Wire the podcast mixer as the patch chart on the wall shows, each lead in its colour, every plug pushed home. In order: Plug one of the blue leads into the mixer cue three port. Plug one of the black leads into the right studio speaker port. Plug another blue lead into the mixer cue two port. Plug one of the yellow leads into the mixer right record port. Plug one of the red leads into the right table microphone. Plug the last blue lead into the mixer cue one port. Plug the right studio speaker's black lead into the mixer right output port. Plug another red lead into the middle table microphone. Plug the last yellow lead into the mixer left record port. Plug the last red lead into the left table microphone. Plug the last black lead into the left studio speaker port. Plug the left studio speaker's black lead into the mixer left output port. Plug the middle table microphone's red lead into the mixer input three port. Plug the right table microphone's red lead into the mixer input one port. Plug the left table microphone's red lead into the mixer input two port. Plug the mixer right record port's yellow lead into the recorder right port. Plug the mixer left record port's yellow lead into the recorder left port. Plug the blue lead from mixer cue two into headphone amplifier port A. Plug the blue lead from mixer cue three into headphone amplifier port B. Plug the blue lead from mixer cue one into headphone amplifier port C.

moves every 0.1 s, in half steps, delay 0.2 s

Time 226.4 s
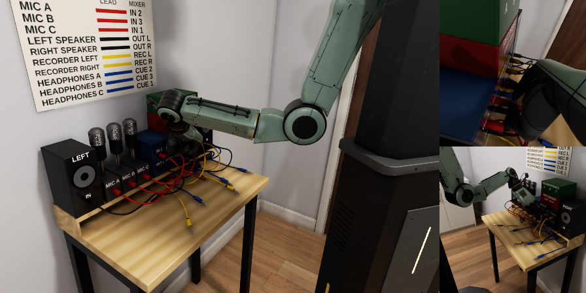C524 R466603471462590521565510575003t522541628i524572630m508553585r487548577e554554416

R521482488t500501500i500499500m500500503
R524478487498498500500
R532474485493490503500
R543472481487480503500
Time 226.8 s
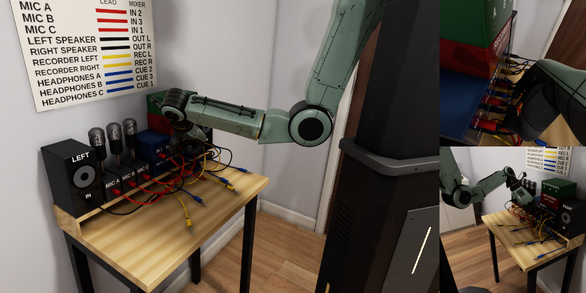C524 R469601469462590521565510575005t523539629i524574631m508552588r486548580e558555415

R552476479481468504500
R556484480476458505500
R553492483475450500500
R546498488478444497500
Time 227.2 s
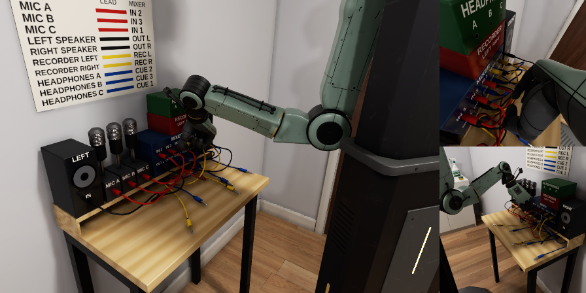C524 R478595464458591506553519583004t523539629i524574630m508552589r486548580e571557413

R538506494485442494500
R531510499492442490500
R527512500496442489500
R528514502501440488500
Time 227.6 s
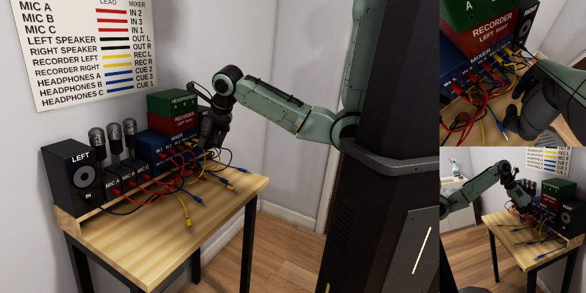C524 R489595460463590475516533593004t523539629i524574630m508552589r486548580e583557408

R528516504503438488500
R528518504503436488500
R526518504505434489500
R526518502507434489500
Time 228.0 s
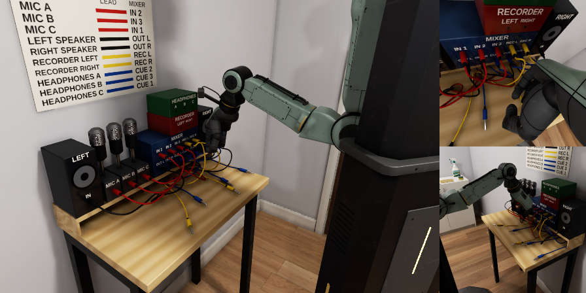C524 R496598459487592462476534591004t523539629i524574630m508552589r486548580e584557407

R524520501509434490500
R524524503510432494500
R521526507511432498500
R518528510512436503500
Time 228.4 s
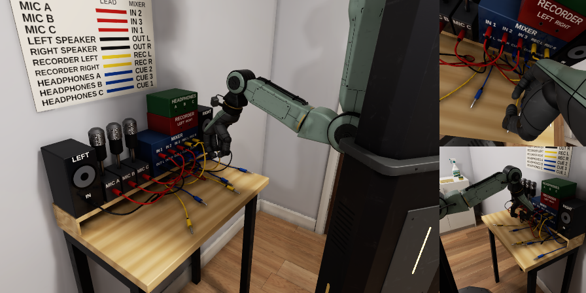C524 R503602460513593467437534570004t523539629i524574630m508552589r486548580e582557407

R516530512513440507500
R513532513509442512500
R511532515507444514500
R511532515507444516500
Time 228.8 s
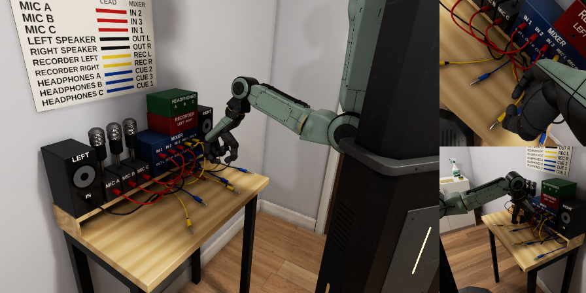C524 R507609463524596485410528533004t523539629i524574630m508552589r486548580e583557406

R511532515505444515500
R511534517503444513500
R506540518502440511500
R499542520501438506500
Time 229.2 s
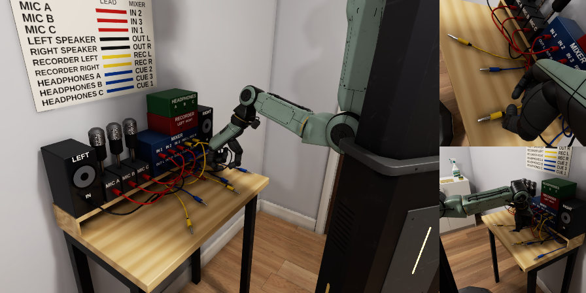C524 R509616467516599498402516492004t523539629i524574630m508552589r486548580e581557406

R493540521502442502500
R490534518502452498500
R491524512503466497500
R492514506503480497500
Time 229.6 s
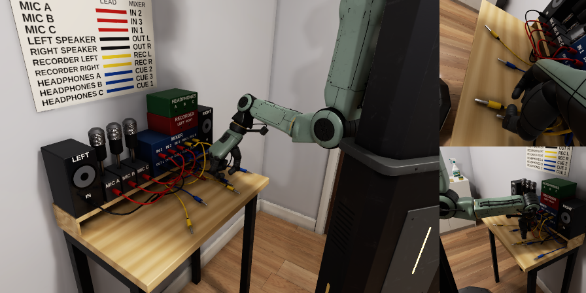C524 R509625471510599505414511450004t523539629i524574630m508552589r486548580e574557416

R497506503
hold
R500498500500500500500
hold
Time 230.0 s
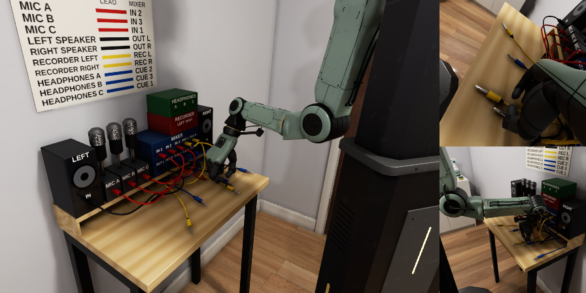C524 R508629473511599509425514435004t523539629i524574630m508552589r486548580e570556422

R500502498
R501508494502498498500
R503514488503494497500
R504520482503494497500
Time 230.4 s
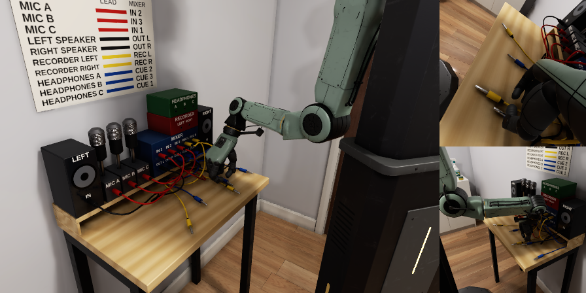C524 R508629473511599509425514435004t523539629i524574630m508552589r486548580e570556422

R504524484503494497500
R500522490
R497518495
R498512498
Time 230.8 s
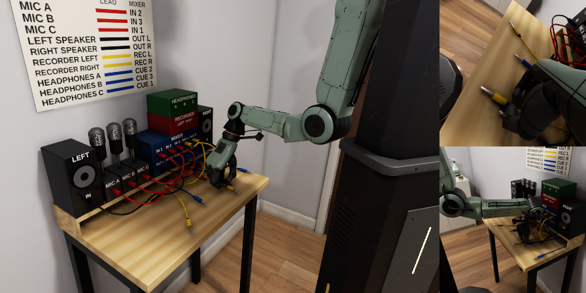C524 R509633470513598511428517433004t523539629i524574630m508552589r486548580e570556420

R498506498
hold
Ri499501502
Rt499500500i499502502
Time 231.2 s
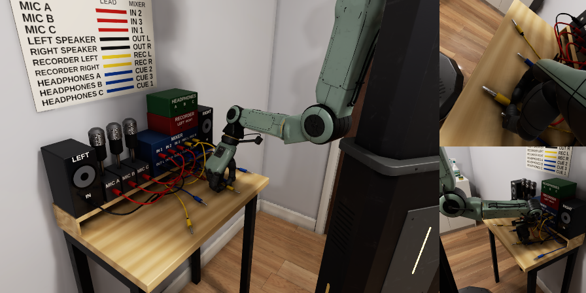C524 R508636469513598512429517432004t523539629i524572629m508552589r486548580e570556421

hold
Rt500502500i500500502
Rt500505500i500497501
Ri500496501
